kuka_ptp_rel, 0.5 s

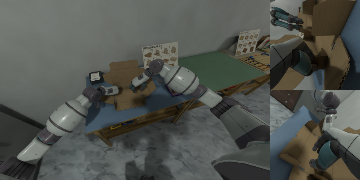R joints 61 45 -43 107 80 -72 -51, 659 -151 98, 18 -1 -98, 1 100 -1, 32, tips 22 32 153, 29 84 155, 6 84 154. L joints 52 36 -46 106 42 -39 -59, 754 45 52, 78 -1 -62, 0 100 -2, 0, tips 18 -49 152, 29 -66 155, 6 -66 153. Torso joints 484. Base. Head -13 48. Camera 187 -17 646, 65 -15 -75, -23 -97 0

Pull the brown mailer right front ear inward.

R: PTP_REL {A1 -11.55, A2 8.65, A3 4.30, A4 12.55, A5 -12.17, A6 17.53, A7 -4.05}
R: GRIP(27.9)
R: SET_thumb({thumb_x -0.9, thumb_y -0.8, thumb_z 0.1})
R: SET_index({index_x 0.0, index_y -1.5, index_z -0.1})
R: SET_middle({middle_x -0.1, middle_y -2.4, middle_z -0.5})
L: GRIP(0.3)
